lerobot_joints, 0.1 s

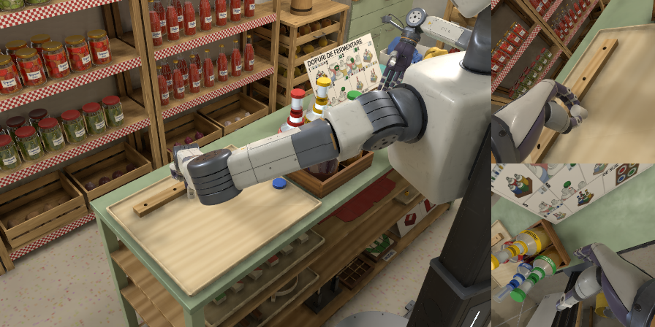R joints 72 41 -66 61 -73 98 -115, 576 -223 269, -58 75 -33, 37 -13 -92, 96, tips 15 -12 123, 21 106 124, 4 106 125, -13 107 122, -28 104 102. L joints 27 73 -53 82 77 -26 0, 518 513 47, 0 1 -100, -99 10 0, 17, tips 15 -28 124, 24 -62 126, 6 -59 125, -10 -40 62, -21 -40 56. Torso joints 764. Base. Camera -550 753 963, 74 -30 -61, -37 -93 0
{"right_j1.pos": 72.3, "right_j2.pos": 41.4, "right_j3.pos": -65.8, "right_j4.pos": 61.3, "right_j5.pos": -72.8, "right_j6.pos": 98.2, "right_j7.pos": -114.9, "right_grip.pos": 100, "right_thumb_x.pos": 15.0, "right_thumb_y.pos": -12.0, "right_thumb_z.pos": 123.1, "right_index_x.pos": 21.1, "right_index_y.pos": 105.7, "right_index_z.pos": 124.2, "right_middle_x.pos": 4.0, "right_middle_y.pos": 106.2, "right_middle_z.pos": 125.3, "right_ring_x.pos": -12.5, "right_ring_y.pos": 106.7, "right_ring_z.pos": 121.6, "right_little_x.pos": -28.1, "right_little_y.pos": 104.4, "right_little_z.pos": 102.2, "left_j1.pos": 26.6, "left_j2.pos": 73.4, "left_j3.pos": -53.1, "left_j4.pos": 81.7, "left_j5.pos": 77.2, "left_j6.pos": -26.4, "left_j7.pos": 0.0, "left_grip.pos": 18, "left_thumb_x.pos": 14.6, "left_thumb_y.pos": -27.8, "left_thumb_z.pos": 124.4, "left_index_x.pos": 24.3, "left_index_y.pos": -61.6, "left_index_z.pos": 125.7, "left_middle_x.pos": 5.9, "left_middle_y.pos": -58.9, "left_middle_z.pos": 124.8, "left_ring_x.pos": -9.9, "left_ring_y.pos": -40.5, "left_ring_z.pos": 61.7, "left_little_x.pos": -20.8, "left_little_y.pos": -40.0, "left_little_z.pos": 55.9, "t1.pos": 764.5, "forward.pos": 0.0, "left.pos": 0.0, "turn_left.pos": 0.0}

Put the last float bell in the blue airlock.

{"right_j1.pos": 72.3, "right_j2.pos": 41.4, "right_j3.pos": -65.8, "right_j4.pos": 61.2, "right_j5.pos": -72.8, "right_j6.pos": 98.2, "right_j7.pos": -114.9, "right_grip.pos": 100, "right_thumb_x.pos": 14.9, "right_thumb_y.pos": -11.9, "right_thumb_z.pos": 123.1, "right_index_x.pos": 21.1, "right_index_y.pos": 105.6, "right_index_z.pos": 124.2, "right_middle_x.pos": 3.9, "right_middle_y.pos": 106.2, "right_middle_z.pos": 125.3, "right_ring_x.pos": -12.6, "right_ring_y.pos": 106.7, "right_ring_z.pos": 121.6, "right_little_x.pos": -28.1, "right_little_y.pos": 104.3, "right_little_z.pos": 102.2, "left_j1.pos": 26.7, "left_j2.pos": 73.8, "left_j3.pos": -53.0, "left_j4.pos": 82.2, "left_j5.pos": 77.2, "left_j6.pos": -26.7, "left_j7.pos": 0.3, "left_grip.pos": 3, "left_thumb_x.pos": 15.9, "left_thumb_y.pos": -39.6, "left_thumb_z.pos": 121.6, "left_index_x.pos": 22.9, "left_index_y.pos": -53.7, "left_index_z.pos": 123.6, "left_middle_x.pos": 6.0, "left_middle_y.pos": -54.0, "left_middle_z.pos": 123.0, "left_ring_x.pos": -9.9, "left_ring_y.pos": -40.4, "left_ring_z.pos": 59.2, "left_little_x.pos": -20.8, "left_little_y.pos": -39.7, "left_little_z.pos": 54.2, "t1.pos": 764.5, "forward.pos": 0.0, "left.pos": 0.0, "turn_left.pos": 0.0}
